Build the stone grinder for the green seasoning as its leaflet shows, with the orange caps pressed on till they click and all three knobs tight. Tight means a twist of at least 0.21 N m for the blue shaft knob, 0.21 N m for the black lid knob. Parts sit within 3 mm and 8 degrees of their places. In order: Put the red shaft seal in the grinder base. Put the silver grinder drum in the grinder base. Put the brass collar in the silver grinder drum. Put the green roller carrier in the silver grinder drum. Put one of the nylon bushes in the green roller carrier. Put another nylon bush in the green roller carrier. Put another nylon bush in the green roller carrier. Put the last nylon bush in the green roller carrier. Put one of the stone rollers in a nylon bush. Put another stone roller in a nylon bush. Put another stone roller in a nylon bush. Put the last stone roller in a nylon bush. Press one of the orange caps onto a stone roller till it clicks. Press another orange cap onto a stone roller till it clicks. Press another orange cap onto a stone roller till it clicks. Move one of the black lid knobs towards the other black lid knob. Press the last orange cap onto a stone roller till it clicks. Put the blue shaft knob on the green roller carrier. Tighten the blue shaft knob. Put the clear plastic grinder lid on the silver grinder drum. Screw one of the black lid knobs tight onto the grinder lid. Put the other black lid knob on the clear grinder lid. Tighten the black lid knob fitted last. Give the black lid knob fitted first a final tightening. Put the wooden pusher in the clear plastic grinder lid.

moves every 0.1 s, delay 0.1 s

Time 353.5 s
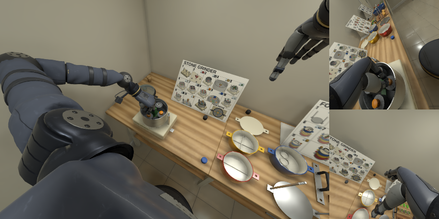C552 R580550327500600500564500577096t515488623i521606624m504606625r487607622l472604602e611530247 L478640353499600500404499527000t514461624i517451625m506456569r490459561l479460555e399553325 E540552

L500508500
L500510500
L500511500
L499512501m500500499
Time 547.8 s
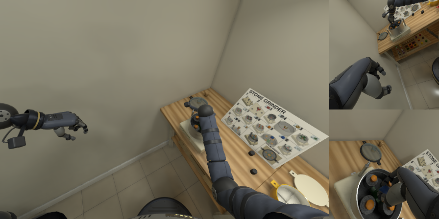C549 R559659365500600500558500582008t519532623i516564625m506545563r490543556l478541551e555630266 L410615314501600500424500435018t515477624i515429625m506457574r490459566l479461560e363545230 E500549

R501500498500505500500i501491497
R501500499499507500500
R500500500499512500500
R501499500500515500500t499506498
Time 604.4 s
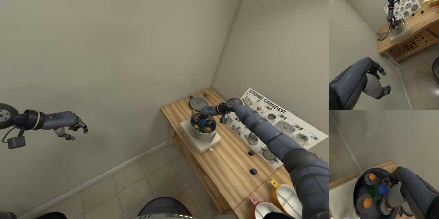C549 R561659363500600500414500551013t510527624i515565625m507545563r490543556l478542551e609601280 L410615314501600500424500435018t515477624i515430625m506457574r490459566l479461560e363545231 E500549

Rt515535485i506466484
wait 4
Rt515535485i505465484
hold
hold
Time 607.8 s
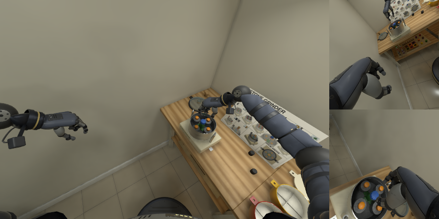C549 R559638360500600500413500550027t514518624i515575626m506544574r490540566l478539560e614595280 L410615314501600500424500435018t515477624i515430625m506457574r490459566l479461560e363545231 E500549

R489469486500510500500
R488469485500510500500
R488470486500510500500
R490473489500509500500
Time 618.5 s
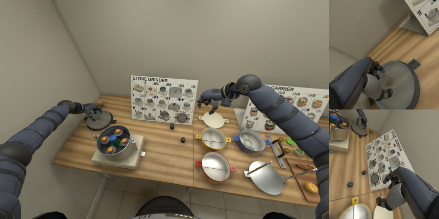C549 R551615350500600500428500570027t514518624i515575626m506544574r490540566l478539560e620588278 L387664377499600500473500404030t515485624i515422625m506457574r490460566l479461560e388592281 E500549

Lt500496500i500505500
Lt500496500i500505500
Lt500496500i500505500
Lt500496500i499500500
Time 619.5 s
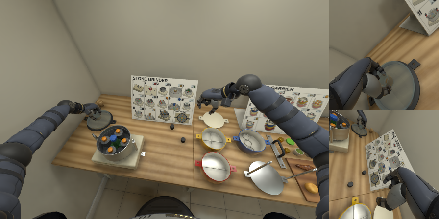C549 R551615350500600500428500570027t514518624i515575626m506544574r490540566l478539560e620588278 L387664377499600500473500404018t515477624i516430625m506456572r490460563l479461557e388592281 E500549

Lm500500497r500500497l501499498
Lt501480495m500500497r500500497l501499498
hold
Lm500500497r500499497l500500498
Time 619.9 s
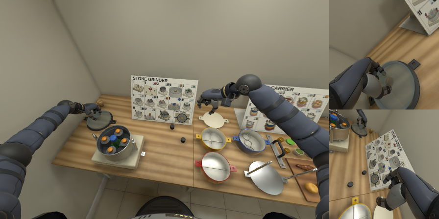C549 R551615350500600500428500570027t514518624i515575626m506544574r490540566l478539560e620588278 L387664377499600500473500404018t516476624i516430625m506456567r490460559l479460554e388592281 E500549

hold
Lm500500497l500499498
L500498500
L500496500m500499498r499499499l500499499
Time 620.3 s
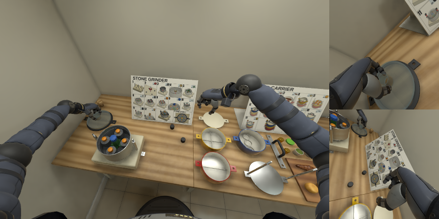C549 R551615350500600500428500570027t514518624i515575626m506544574r490540566l478539560e620588278 L387664377499600500473500404018t516476624i516430625m506456564r491459557l479459552e388592281 E500549

L500493500
L500490499
L501487498i502520494m500499500r500498499l500499500
L502484497
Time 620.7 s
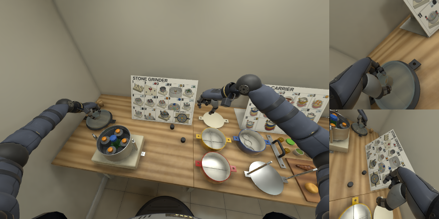C549 R551615350500600500428500570027t514518624i515575626m506544574r490540566l478539560e620588278 L387660377499600500473500404018t515476624i516430625m506455563r490458556l478458551e386590279 E500549

L502483497500500499500
L503483497
L503483496
L503484496
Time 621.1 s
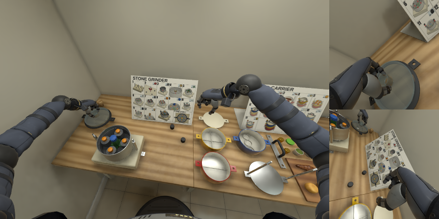C549 R551615350500600500428500570027t514518624i515575626m506544574r490540566l478539560e620588278 L388654376500600500473500404019t515476624i515430625m506455563r490457556l478458551e383588277 E500549

L502485496
L502486496e493490496
L501489497
L501492498
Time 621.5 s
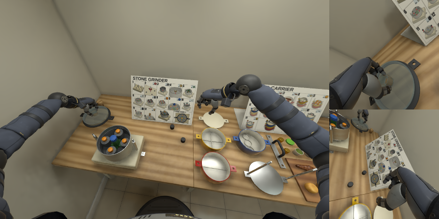C549 R551615350500600500428500570027t514518624i515575626m506544574r490540566l478539560e620588278 L389648374500600500473500404019t515476624i515430625m506455563r490457556l478458551e379584274 E500549

L501495499
hold
hold
hold
R500498500 L500498500
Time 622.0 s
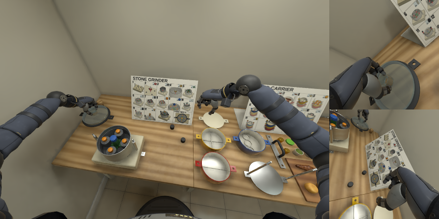C549 R551615350500600500428500570027t514518624i515575626m506544574r490540566l478539560e620588277 L389647374500600500473500404019t515476624i515430625m506455563r490457556l478458551e379584274 E500549

R500493500e500494500 L500493500e500493500
R500486499e500486500 L500485500e500485500
R501479499e500480500 L500478499e499480499
R501475499e500478501 L501474499e499478499
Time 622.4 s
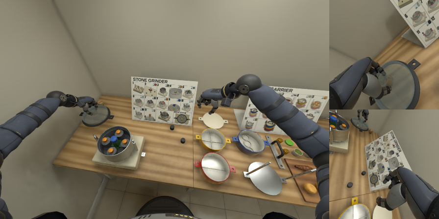C549 R551615350500600500428500570027t514518624i515575626m506544574r490540566l478539560e620587277 L389647374500600500473500404019t515476624i515430625m506455563r490457556l478458551e379582274 E500549

R501475500e500478501 L500474499e499478499
R500478500e500479500 L500477500e500479500
R500479500e500479500 L500479500e500479500
R500479499e500479500 L501479500e500479500
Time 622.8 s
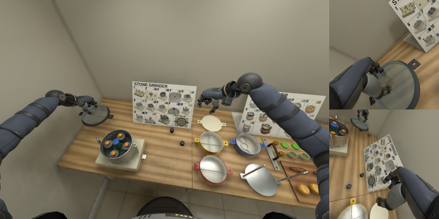C549 R551614350500600500428500570027t514518624i515575626m506544574r490540566l478539560e620588278 L389645374500600500473500404019t515476624i515430625m506455563r490457556l478458551e379583274 E500549

R500479499e500479500 L500478500e499478500
R500480499e500480500 L500479499e500479500
R500480500e500480500 L500479500e500479500
R500480500e500480500 L501480500e500480500
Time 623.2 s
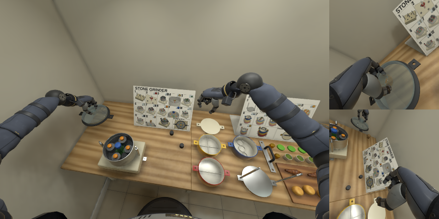C549 R551613350500600500428500570027t514518624i515575626m506544574r490540566l478539560e620587278 L389645374500600500473500404019t515476624i515430625m506455563r490457556l478458551e379583274 E500549

R500482500e500481500 L500480500e500481500
R501486500e500482498 L500485499e501483500
R501492499e500488498 L500491500e502488501
L501497500
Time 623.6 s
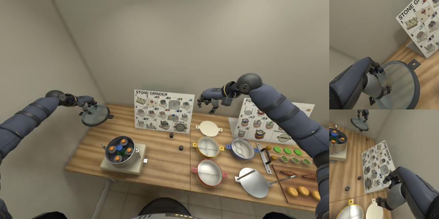C549 R551614350500600500428500570027t514518624i515575626m506544574r490540566l478539560e620588278 L389646374500600500473500404019t515476624i515430625m506455563r490457556l478458551e379583274 E500549

hold
R500499501
hold
hold
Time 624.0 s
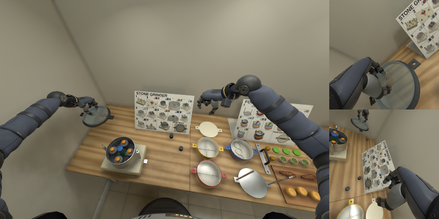C549 R551615350500600500428500570027t514518624i515575626m506544574r490540566l478539560e620588277 L389647374500600500473500404019t515476624i515430625m506455563r490457556l478458551e379584274 E500549

L501498497
L504498495
L508499491
L512500486
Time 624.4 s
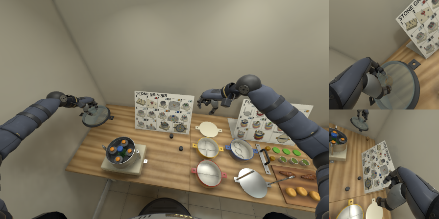C549 R551615350500600500428500570027t514518624i515575626m506544574r490540566l478539560e620588278 L390647373500600500473500404019t515476624i515430625m506455563r490457556l478458551e378583273 E500549

L515499482
L518499480
L520498479
L520498478
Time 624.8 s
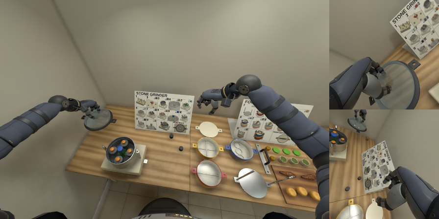C549 R551615350500600500428500570027t514518624i515575626m506544574r490540566l478539560e620588278 L396647366500600500473500404019t515476624i515430625m506455563r490457556l478458551e375582267 E500549

L520498478
L520499478500501500500
L520499478
L519500478
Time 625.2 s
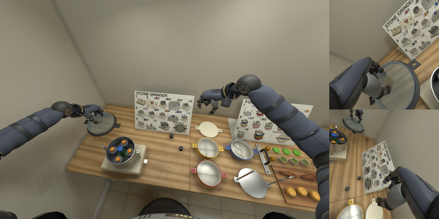C549 R551615350500600500428500570027t514518624i515575626m506544574r490540566l478539560e620588278 L406647355500600500472500404019t515476624i515430625m506455563r490457556l478458551e371579260 E500549

L520500478
L520500478
L520500478
L519499479
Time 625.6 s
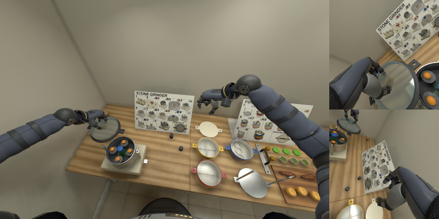C549 R551615350500600500428500570027t514518624i515575626m506544574r490540566l478539560e620588278 L415647346500600500472500404019t515476624i515430625m506455563r490457556l478458551e369578255 E500549

L519499479
L520499478
L520499478
L520500478
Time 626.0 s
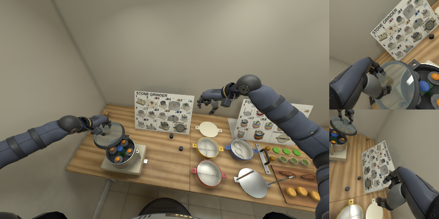C549 R551615350500600500428500570027t514518624i515575626m506544574r490540566l478539560e620588278 L422647338500600500472500404019t515476624i515430625m506455563r490457556l478458551e368578253 E500549

L520501478
L520504479
L519506481
L517507483
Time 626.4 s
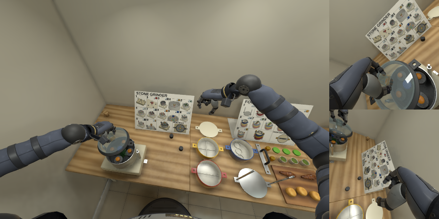C549 R551615350500600500428500570027t514518624i515575626m506544574r490540566l478539560e620588278 L431648329500600500472500404019t515476624i515430625m506455563r490457556l478458551e368579251 E500549

L512506487
L508504492
L505501496
L502500498
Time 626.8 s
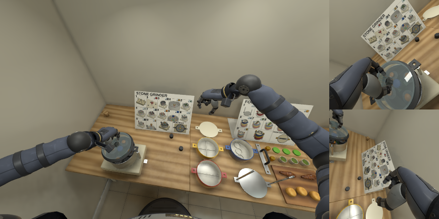C549 R551615350500600500428500570027t514518624i515575626m506544574r490540566l478539560e620588278 L436650323500600500472500404019t515476624i515430625m506455563r490457556l478458551e369582250 E500549

L500500499
hold
hold
hold
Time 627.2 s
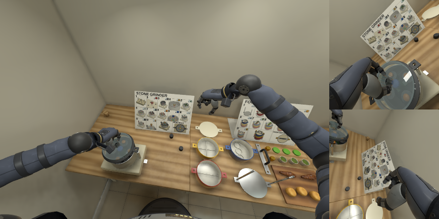C549 R551615350500600500428500570027t514518624i515575626m506544574r490540566l478539560e620588278 L437651322500600500472500404019t515476624i515430625m506455563r490457556l478458551e369582250 E500549

L500500500
L500500500500499501500
L501501500
L501501500500499501500
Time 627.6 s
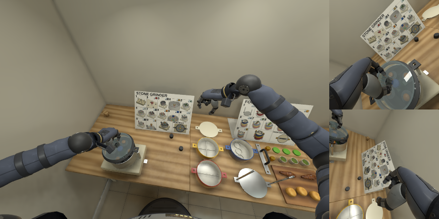C549 R551615350500600500428500570027t514518624i515575626m506544574r490540566l478539560e620588278 L437651323499600500472500404019t515476624i515430625m506455563r490457556l478458551e369582250 E500549

L501502500500499501500
L502503500500499501500
L502503500500499501500
L502502499500499501500e501501503
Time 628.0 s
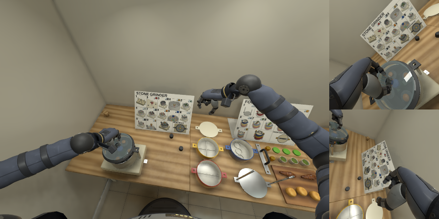C549 R551615350500600500428500570027t514518624i515575626m506544574r490540566l478539560e620588278 L437652323498600500474499403019t515476624i515430625m506455563r490457556l478458551e370584251 E500549

hold
L500500500501499501500
hold
L500499500500500500500
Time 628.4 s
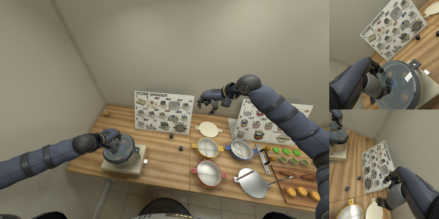C549 R551615350500600500428500570027t514518624i515575626m506544574r490540566l478539560e620588277 L438653323497600500475500403019t515476624i515430625m506455563r490457556l478458551e370585252 E500549

L500499500
hold
hold
L501501500
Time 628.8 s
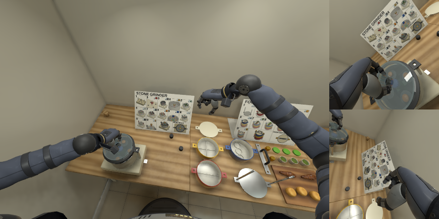C549 R551615350500600500428500570027t514518624i515575626m506544574r490540566l478539560e620588278 L438653323497600500475500403019t515476624i515430625m506455563r490457556l478458551e371585252 E500549

L501503500
L501503499
L501503499
L500504500
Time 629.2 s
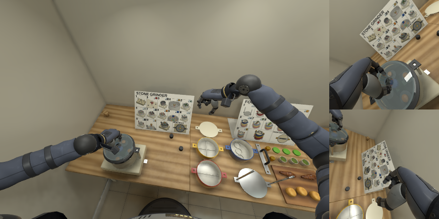C549 R551615350500600500428500570027t514518624i515575626m506544574r490540566l478539560e620588278 L438654323497600500475499403019t515476624i515430625m506455563r490457556l478458551e371586252 E500549

L500504500
L500503500
L500504500
L500504500
